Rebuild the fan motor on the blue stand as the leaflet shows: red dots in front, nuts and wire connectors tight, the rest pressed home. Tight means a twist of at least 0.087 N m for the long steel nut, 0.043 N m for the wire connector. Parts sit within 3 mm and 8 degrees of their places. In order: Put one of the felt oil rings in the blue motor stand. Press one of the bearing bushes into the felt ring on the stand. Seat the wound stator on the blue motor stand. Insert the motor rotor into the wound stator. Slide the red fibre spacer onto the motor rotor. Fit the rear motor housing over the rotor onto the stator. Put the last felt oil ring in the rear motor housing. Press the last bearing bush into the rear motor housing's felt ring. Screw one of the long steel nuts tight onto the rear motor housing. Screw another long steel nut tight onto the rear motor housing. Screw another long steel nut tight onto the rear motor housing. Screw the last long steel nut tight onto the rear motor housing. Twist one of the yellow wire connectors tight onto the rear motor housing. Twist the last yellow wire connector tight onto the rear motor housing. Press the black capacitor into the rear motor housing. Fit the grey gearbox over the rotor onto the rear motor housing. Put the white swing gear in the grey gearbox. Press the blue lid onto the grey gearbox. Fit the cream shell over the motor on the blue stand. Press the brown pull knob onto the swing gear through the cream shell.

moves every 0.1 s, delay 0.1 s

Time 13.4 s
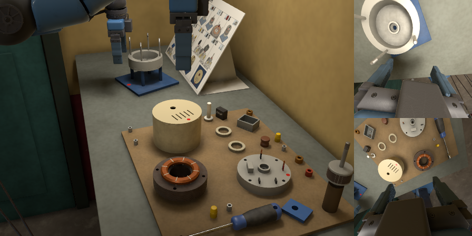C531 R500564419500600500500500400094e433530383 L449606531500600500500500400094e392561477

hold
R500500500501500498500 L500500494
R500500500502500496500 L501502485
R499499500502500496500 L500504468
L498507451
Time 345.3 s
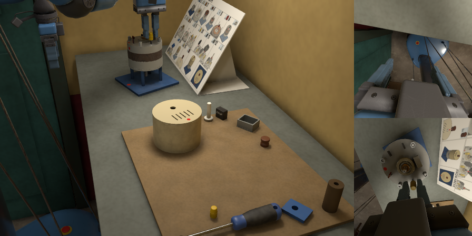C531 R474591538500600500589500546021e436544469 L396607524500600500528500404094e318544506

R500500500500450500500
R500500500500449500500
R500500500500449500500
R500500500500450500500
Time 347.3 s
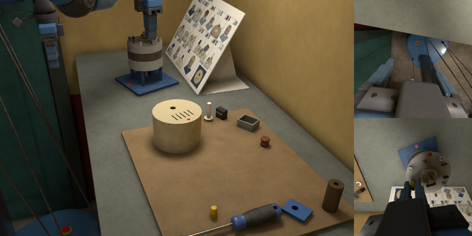C531 R474591538500600500462500592014e436543469 L396607524500600500528500404094e318544506

R500499500500550500500
R500499500500550500500
R500499500500550500500
R500499500500550500500
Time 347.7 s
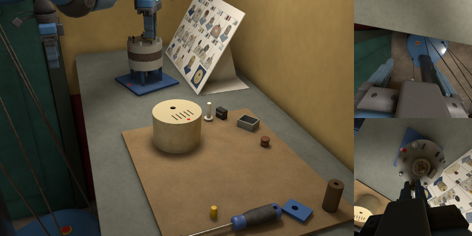C531 R474591538500600500528500596014e436543469 L396607524500600500528500404094e318544506

R500499500500551500500
R500499500500551500500
R500499500500550500500
R500499499500550500500
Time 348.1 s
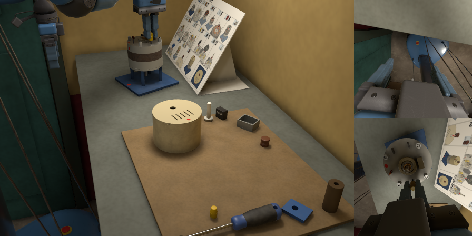C531 R474591538499600500591501540014e436543469 L396607524500600500528500404094e318544506

R500499499499550500500
R500499500499550500500
R500499500500551500500
R500499500500551499500
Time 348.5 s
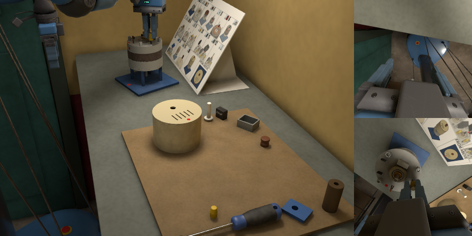C531 R475591538499600500597500475014e436543469 L396607525500600500528500404094e318544506

R500499500500550500500
R500499500500550500500
R500499500500550500500
R500499500500550500500
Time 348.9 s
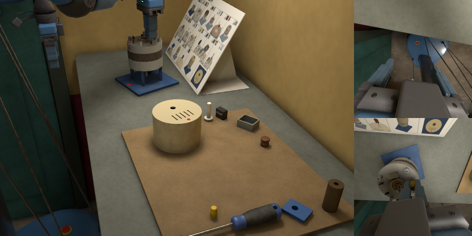C531 R475591538500600500543500410014e436543469 L396607525500600500528500404094e318544506

R500499500500550500500
R500499500500550500500
R500499500499551500500
R500499500499551500500
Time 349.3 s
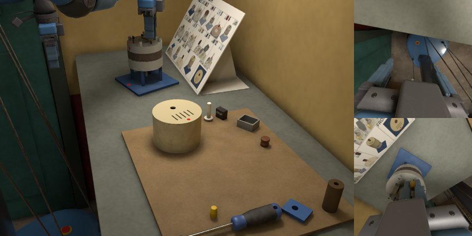C531 R474591538499600500468500405014e436543469 L396607524500600500528500404094e318544506

R500499500500550499500
R500499500500550499500
R500499500500550500500
R500499500500550500500
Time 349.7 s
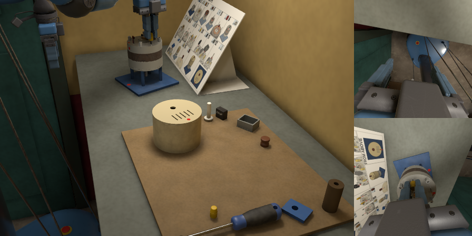C531 R474591537500600500411500455014e436543469 L396607525500600500528500404094e318544506

R500499500499551500500
R500499500499547500500
R500499500500529500500
hold
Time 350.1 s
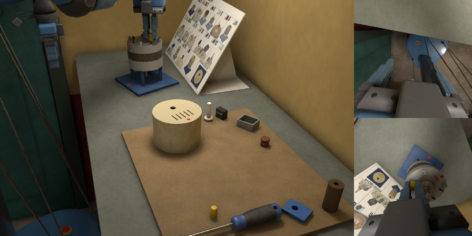C531 R474591538499600499403499524014e436543469 L396607524500600500528500404094e318544506

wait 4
R500498500
hold
hold
R500498500500500499514
R500498500500500499507
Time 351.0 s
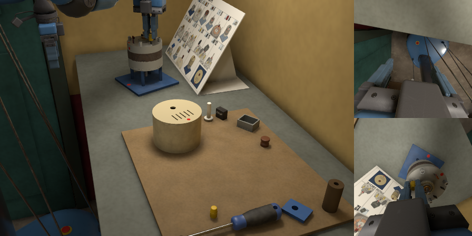C531 R474591538499600500404499527014e436543469 L396607525500600500528500404094e318544506

hold
hold
hold
hold
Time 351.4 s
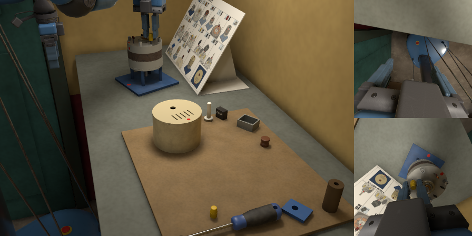C531 R474591538500600500404500527021e436543469 L396607524500600500528500404094e318544506

R499500499500488501500
R499500500500467501500
R500501500500453500500
R500500500500448500500
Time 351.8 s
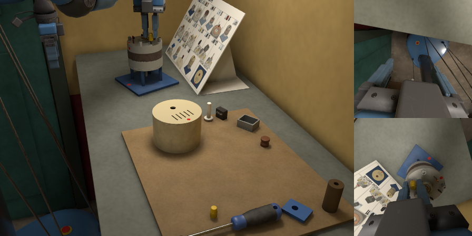C531 R474591538499600500400499504021e436543469 L396607524500600500528500404094e318544506

R500500499500448500500
R500500500500448500500
R499500500500448500500
R499499500500448500500
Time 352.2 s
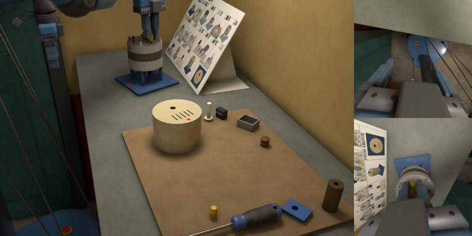C531 R474591537500600499421500439021e436543469 L396607524500600500528500404094e318544506

R500499500500447501500
R500499500500448501500
R500499500500448500500
R500500500500448500500
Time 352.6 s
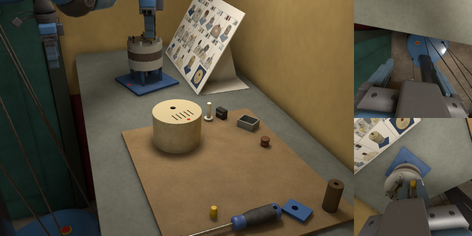C531 R474591538500600500499500400021e436543469 L396607524500600500528500404094e318544506

R500500500500448500500
R500500499500448501500
R500500499500459501500
R501499500500481500500
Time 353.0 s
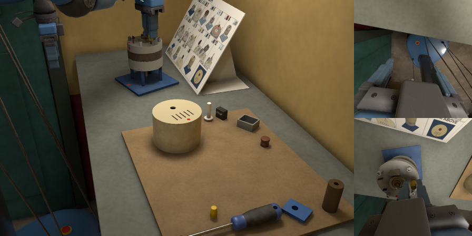C531 R474591538500600500571500430021e436543469 L396607524500600500528500404094e318544506

hold
hold
R499500500500500500487
hold
hold
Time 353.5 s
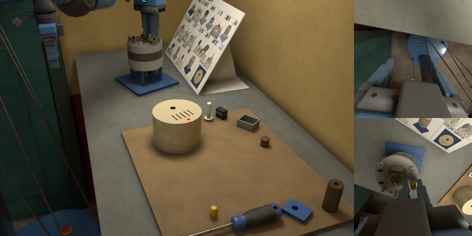C531 R475591538500600499582500443021e436543469 L396607524500600500528500404094e318544506

hold
hold
hold
R500500500500512500500
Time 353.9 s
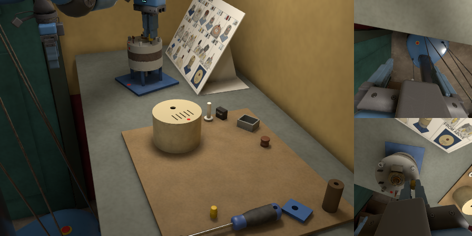C531 R475591538500600499582500443014e436543469 L396607524500600500528500404094e318544506

R500500500500533500500
R500500500500548500500
R500500500500552500500
R500500500500552500500
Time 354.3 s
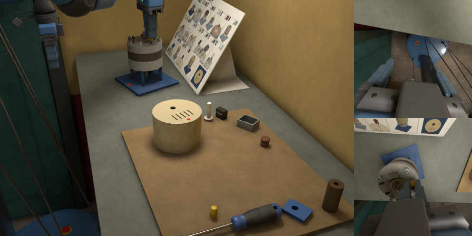C531 R475591538500600500541500409014e436543469 L396607524500600500528500404094e318544506

R500500500500552499500
R500500500500553499500
R500500500500553500500
R500500500500541500500
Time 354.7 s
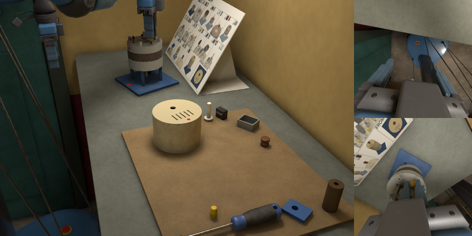C531 R474591537500600500464500407015e436543469 L396607524500600500528500404094e318544506

R500500500500519500500
R500500500500505500500
hold
hold
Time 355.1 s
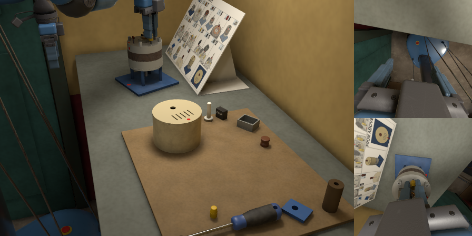C531 R474591537500600500440500420014e436543469 L396607524500600500528500404094e318544506

hold
hold
R500501500
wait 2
R500501500500517500500
R500501500500533500500
R500501500500539500500
R500501500500537500500
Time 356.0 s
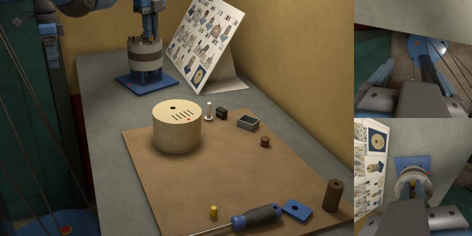C531 R474591537500600500423500437014e436543469 L396607524500600500528500404094e318544506

R500501500500523500500
hold
hold
hold
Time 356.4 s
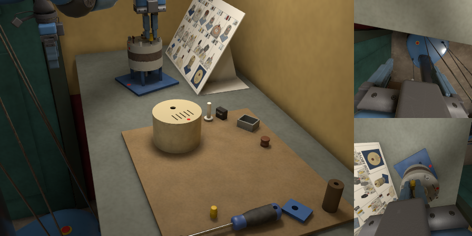C531 R474591538500600500405500468014e436543469 L396607524500600500528500404094e318544506

R500500500500500500514
R500499500500500500508
hold
hold
hold
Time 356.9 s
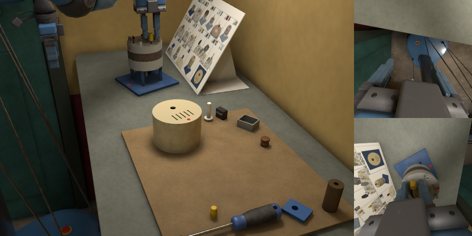C531 R474591538500600500405500468025e436543469 L396607525500600500528500404094e318544506

hold
hold
R501491498
R504483493500500500508
R514484478
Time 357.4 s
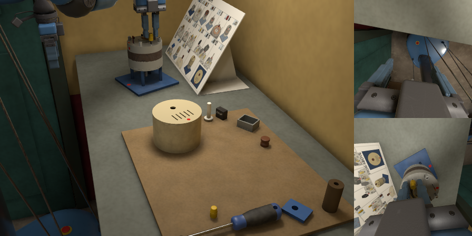C531 R474589537500600500405500468022e436543469 L396607524500600500528500404094e318544506

R525489462500499500500
R530495452
R531501448
R530505445500500499500
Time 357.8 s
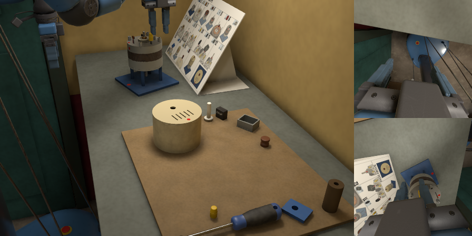C531 R484584523500600500406500467030e439548461 L396607525500600500528500404094e318544506

R528507444500499499500
R526509444500499499500
R525510444
R524511442499500500500
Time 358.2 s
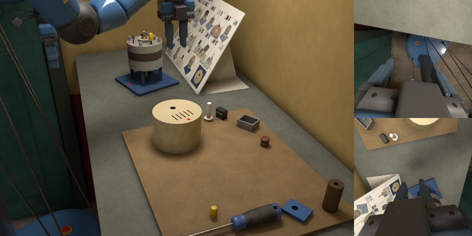C531 R497587498501600501406501466030e440554447 L396607524500600500528500404094e318544506

R522512441498499501500
R519513440
R516513439
R513514439
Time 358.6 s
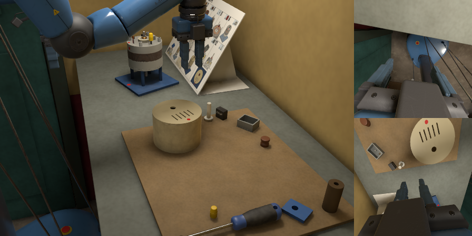C531 R506592476500600500406500465030e440557435 L396607524500600500528500404094e318544506

R512515439
R511516439499499500500
R511517439
R510516439
